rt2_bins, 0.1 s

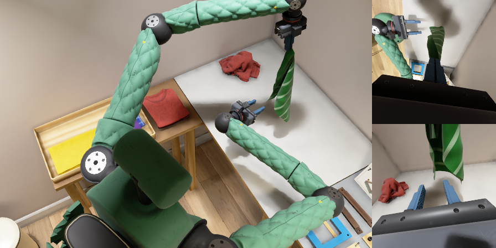R 795 91 217, 95 -14 -26, -15 -99 0, 43. L 888 56 527, -5 -13 -99, 94 -35 0, 2. Base. Camera -187 -426 1620, 41 40 -82, 67 -74 -4

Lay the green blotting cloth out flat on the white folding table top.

0 132 127 128 128 128 128 155 128 128 128 128 128 128 255 128 128 128
